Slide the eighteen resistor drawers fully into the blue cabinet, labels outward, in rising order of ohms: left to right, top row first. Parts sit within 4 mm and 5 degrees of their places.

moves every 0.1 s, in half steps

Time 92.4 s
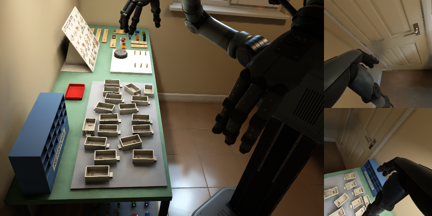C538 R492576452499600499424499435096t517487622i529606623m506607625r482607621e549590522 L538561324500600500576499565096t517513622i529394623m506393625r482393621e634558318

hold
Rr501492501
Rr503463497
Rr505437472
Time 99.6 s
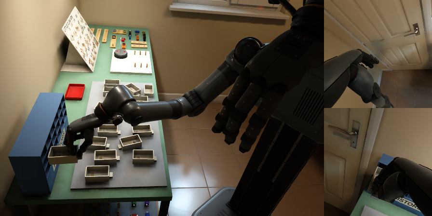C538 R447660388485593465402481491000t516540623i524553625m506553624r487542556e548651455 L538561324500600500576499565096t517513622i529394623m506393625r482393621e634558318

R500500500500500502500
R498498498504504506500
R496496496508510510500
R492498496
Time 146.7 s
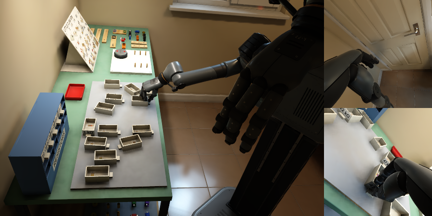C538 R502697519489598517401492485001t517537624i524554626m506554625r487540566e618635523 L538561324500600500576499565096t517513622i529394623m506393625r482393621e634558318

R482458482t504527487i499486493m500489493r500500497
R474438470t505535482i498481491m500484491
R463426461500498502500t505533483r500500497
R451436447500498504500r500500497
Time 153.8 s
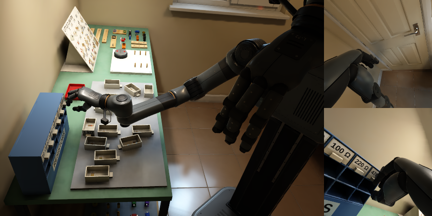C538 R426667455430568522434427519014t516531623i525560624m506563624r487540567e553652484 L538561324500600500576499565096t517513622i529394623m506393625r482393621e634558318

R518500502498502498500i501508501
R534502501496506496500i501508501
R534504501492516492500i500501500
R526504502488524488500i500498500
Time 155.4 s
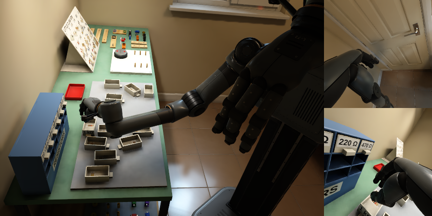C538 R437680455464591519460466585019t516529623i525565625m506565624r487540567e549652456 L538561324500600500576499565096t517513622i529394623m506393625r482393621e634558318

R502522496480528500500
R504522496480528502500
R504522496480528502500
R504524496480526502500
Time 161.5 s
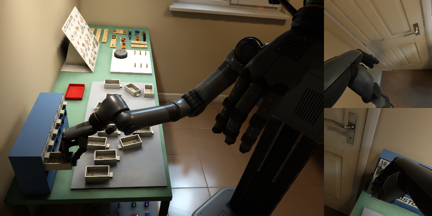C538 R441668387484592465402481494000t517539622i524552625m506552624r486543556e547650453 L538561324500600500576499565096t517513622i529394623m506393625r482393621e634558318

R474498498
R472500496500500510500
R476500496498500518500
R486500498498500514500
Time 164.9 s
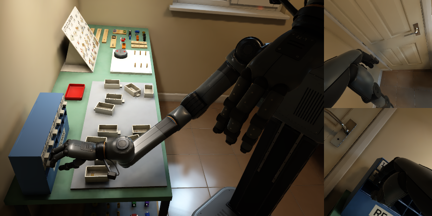C538 R431676386428569494431428492014t517531623i525562624m506561624r487540567e548651450 L539561324500600500576500565096t517513622i529394623m506393625r482393621e634558318

hold
R502502502t500498500i500504501m500506501
R522502504500500498500i500505501m500506502
R546502509500500496500m500506502
R568502525502498490500i500501500m500501500
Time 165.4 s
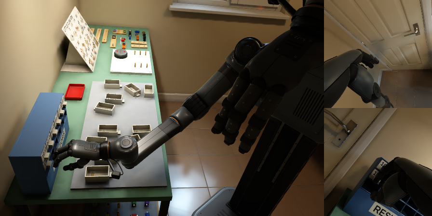C538 R436677387429570494430429492021t517529623i525566625m506567625r487540567e552654453 L538561324500600500576499565096t517513622i529394623m506393625r482393621e634558318

R581504543502496484500m500499499e571546549
R577506561502496480500i500499499m500498499e569538559
R571508573504496480500i500499500e565530565
R567510579504496480500e559520569
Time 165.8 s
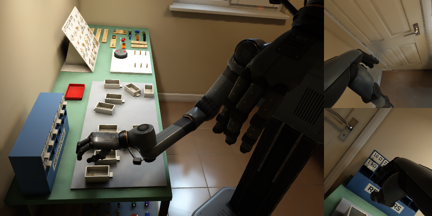C538 R451678397437578493423437490020t517529623i525566624m506566625r487540567e567663465 L538561324500600501576499565096t517513622i529394623m506393625r482393621e634558318

R565512579504496480500e555512571
R565510579504496478500e551504571
R565510577504498478500e547498573
R567510577504498480500
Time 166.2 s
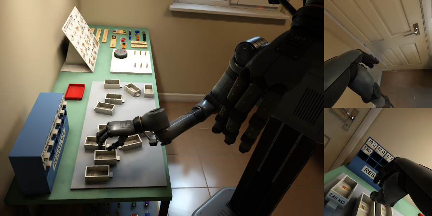C538 R467680416451587493414451486020t517529623i525565625m506565624r487540567e579664481 L538561324500600500576499565096t517513622i529394623m506393625r482393621e634558318

R567512579504496478500
R565512579506496478500
R565512577506496478500e545472577
R565512577504496478500e545464577
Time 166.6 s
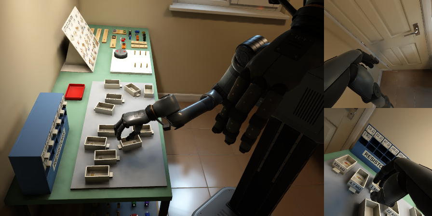C538 R482683433465594495408465482020t517529623i525565625m506565624r487540567e590660497 L538561324500600500576499565096t517513622i529394623m506393625r482393621e634558318

R565512579504496478500
R565512579506496480500
R565512577506496480500
R561516571506496480500
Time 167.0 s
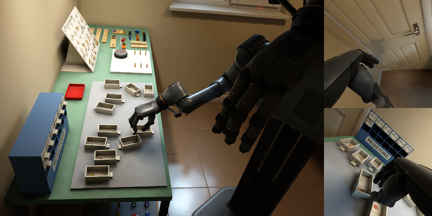C538 R495685449478597496405478479020t517529623i525565625m506565624r487540567e602651511 L538561324500600500576499565096t517513622i529394623m506393625r482393621e634558318

R555522565504496482500
R541522547504498488500
R527518532502500492500
R512510516e510484514
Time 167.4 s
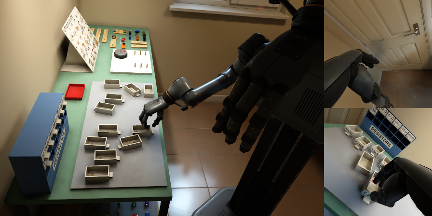C538 R507690462489599499403489476020t517529623i525565625m506565624r487540567e610643518 L538561324500600500576499565096t517513622i529394623m506393625r482393621e634558318

Re500492508
hold
R500500500
hold
hold
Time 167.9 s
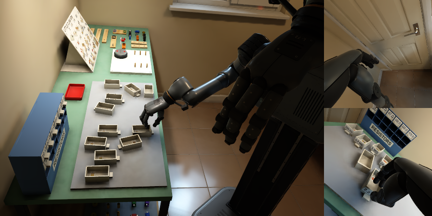C538 R507690462490599499403490477020t517529623i525565625m506565624r487540567e610642519 L538561324500600500576499565096t517513622i529394623m506393625r482393621e634558318

R502516500t500504500i499494500m500495500
R502530500
R500532500i499494499m500495500
R500526500t500504500i499493499m500495500
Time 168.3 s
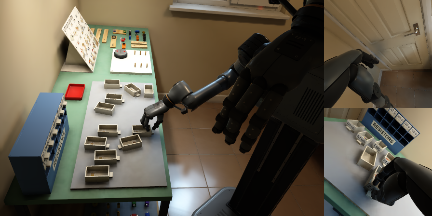C538 R508696462490599499403490476011t517533623i525559625m506560625r487540567e611643518 L538561324500600500576499565096t517513622i529394623m506393625r482393621e634558318

R500514498m500495500
Rt500504500m500495500
R500500500t500504500i500496500m500495500
R500496502t500504500i500496500m500495500
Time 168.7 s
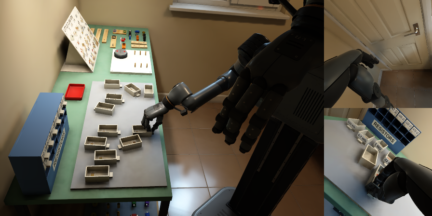C538 R508697462490599499403490476002t517536624i524554625m506554625r487540567e611644517 L538561324500600500576499565096t517513622i529394623m506393625r482393621e634558318

R500474502t501500500i500499500m500499500
R498450498t502513495i500495497m500495496r500500499
R490430488t503526488i499488494m500489493r500500497
R478426474500500502500t505534482i499483491m500484490
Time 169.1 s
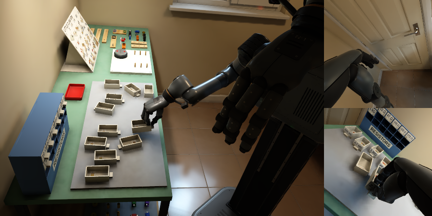C538 R506685461490599498403489477000t517539622i524554624m506553623r487540565e609642519 L538561324500600500576499565096t517513622i529394623m506393625r482393621e634558318

R455446451500502504500r500500497
R435468433500504504500t505531484i499482492r500500497
R427482425500504504500r500500497e397540458
R427484423500504504500r500500497
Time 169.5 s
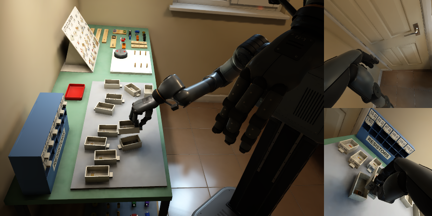C538 R492679446487599499403487479000t517540622i524554624m506552623r487540561e591649513 L538561324500600500576499565096t517513622i529394623m506393625r482393621e634558318

R429482425498504504500
R431480423498504504500i499482491r500501497
R431482425498502504500
R429482425498502506500
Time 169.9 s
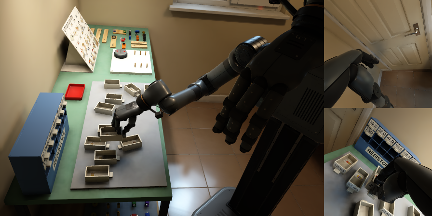C538 R478675432485599498403485482000t517540622i524553624m506552623r487541558e571654499 L538561324500600500576500565096t517513622i529394623m506393625r482393621e634558318

R429484425498504506500r500501498
R431484423500504504500
R431482423500504504500e429486427
R431484425498504506500
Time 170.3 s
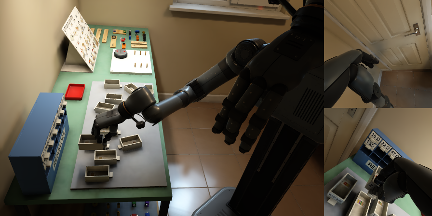C538 R462672415482598499403482485000t517540622i524553624m506552623r487542557e554653483 L538561324500600500576500565096t517513622i529394623m506393625r482393621e634558318

R431484431
R435488441498502504500
R445492461498502504500
R460498483
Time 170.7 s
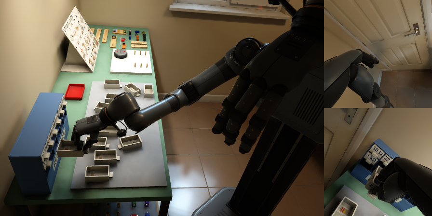C538 R447669402479598498403479487000t517540622i524553624m506552623r487542557e544648469 L538561324500600500576499565096t517513622i529394623m506393625r482393621e634558318

R478500496
Rt504531484m500486492r500501500
hold
R502500500
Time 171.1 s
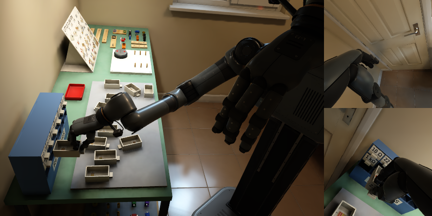C538 R445669402479598498403479487000t517540622i524553624m506552623r486543556e543647467 L538561324500600500576499565096t517513622i529394623m506393625r482393621e634558318

hold
hold
hold
R500502498
hold
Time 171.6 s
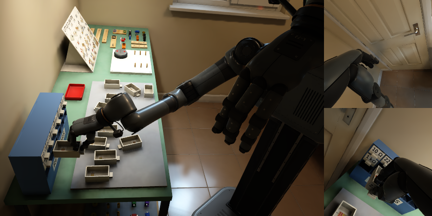C538 R445669402479598498403479487000t517540622i524553624m506552623r486543557e543647467 L538561324500600500576499565096t517513622i529394623m506393625r482393621e634558318

hold
hold
R496498502498498502500
R490496502496496502500
R486498502496496500500
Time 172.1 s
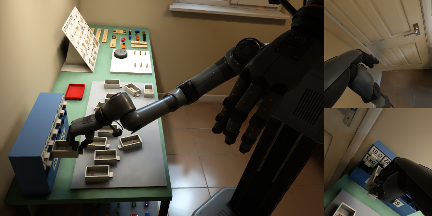C538 R444669402478597496404478485000t517540622i524553624m506552623r486543557e543647467 L538561324500600500576499565096t517513622i529394623m506393625r482393621e634558318

R484498500
R484500498i498481490
R482498498
R478498498
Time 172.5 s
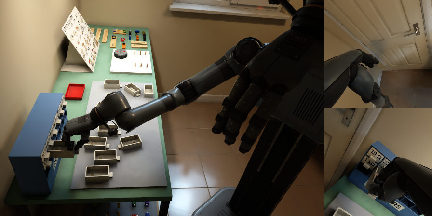C538 R440669402478598495404478485000t516540622i524553624m506552623r486543557e541646466 L538561324500600500576499565096t517513622i529394623m506393625r482393621e634558318

R474498498500500502500
R472500496498500510500
R476502498498500518500
R488500498498500514500
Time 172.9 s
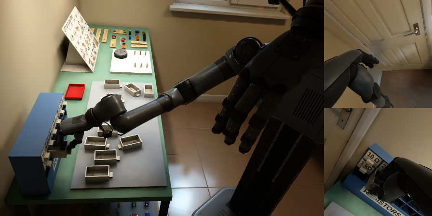C538 R434669401471596495406470485000t516540622i524553624m506553624r486543557e540645464 L538561324500600500576499565096t517513622i529394623m506393625r482393621e634558318

hold
R500498500500500502500
hold
R500498500500500502500t504524489i499485493m500489494
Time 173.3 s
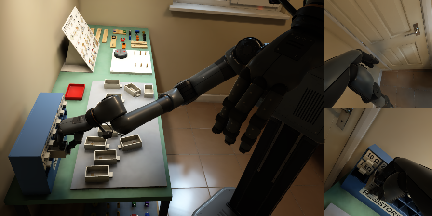C538 R434669401470595495406469485000t516540622i524553624m506553624r486543557e540645464 L538561324500600500576499565096t517513622i529394623m506393625r482393621e634558318

R502496502498502514500t501508497i500495498m500496498
R504494502496504528500t500499500i500501500m500501500
R506488500497504534500t500499500i500501500
R506480500497504534500t500498500i500501500m500501500
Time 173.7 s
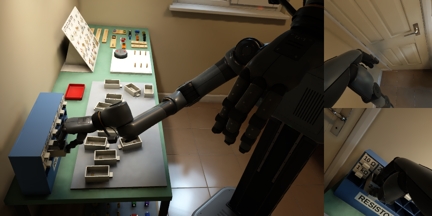C538 R434667401452587494413452488002t516537623i524556625m506555625r486543557e544648467 L538561324500600500576499565096t517513622i529394623m506393625r482393621e634558318

R510478500497506534500t500498499i500501499m500501499e522518516
R516480502497506534500t500495499i501505499m500506499r500499502
R530494503497504534500t500494501i501507500m500507500r500499505
R542510503497504532500m500506501r500497507
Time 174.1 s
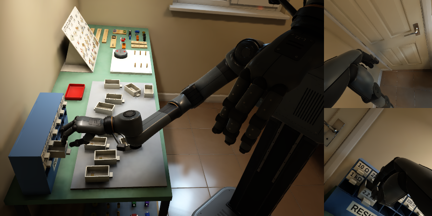C538 R439664401432573494428431492013t516532623i525561624m506561624r487542560e549653470 L538561324500600500576499565096t517513622i529394623m506393625r482393621e634558318

R548532503498502520500m500503501r500498507
R542550503r500499505
R524558502m500501500r500500503
R502556502
